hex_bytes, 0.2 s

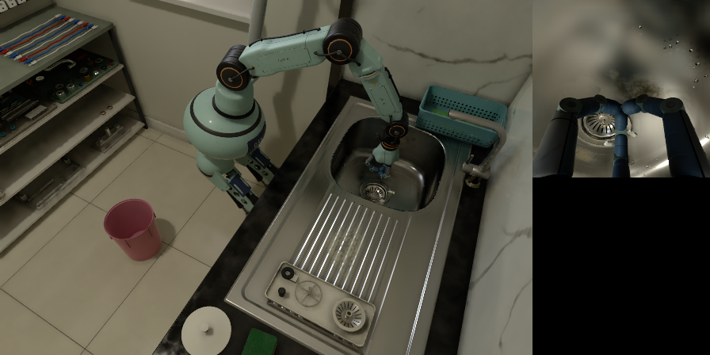R 436 1044 893, 0 100 0, 94 0 -35, 4, tips 0 -10 132, 9 5 132, -8 5 133. Base. Camera 1714, -1 77 64, 100 1 0

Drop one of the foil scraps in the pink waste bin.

7FF801798800800800FFF800800800800800800800800800800800800
